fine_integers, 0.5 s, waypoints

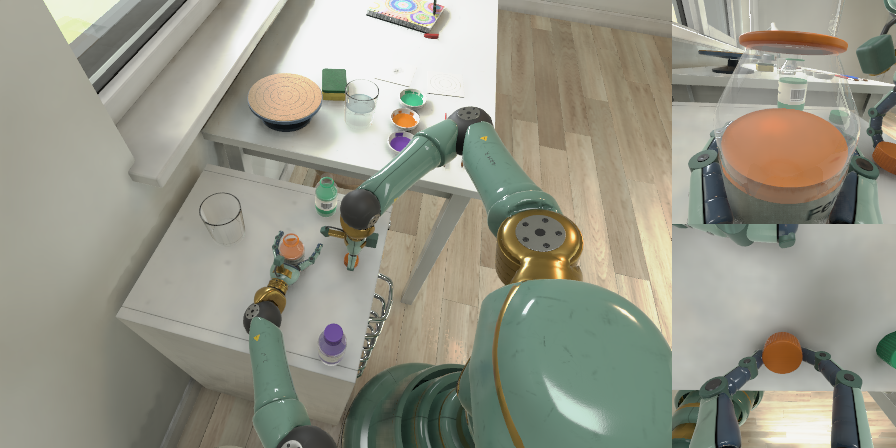R 319 -228 19, 0 0 -100, 7 -100 0, 24, tips 0 -19 96, 0 16 96. L 430 -225 42, -9 -100 0, -100 9 0, 73, tips 0 42 97, 0 -41 98. Camera 290 144 701, 10 -54 -83, -97 -24 4
31881,-22780,1870,-31379,-1114,67,2412,0,-1879,9591,0,1622,9597,43010,-22509,4202,11487,-12455,11423,7264,0,4231,9741,0,-4123,9778

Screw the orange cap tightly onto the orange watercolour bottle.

35629,-21771,10485,-27708,-14752,59,924,0,-509,9200,0,-101,8964,43007,-22423,4191,11504,-12450,11445,4203,0,2894,9664,0,-2174,9693
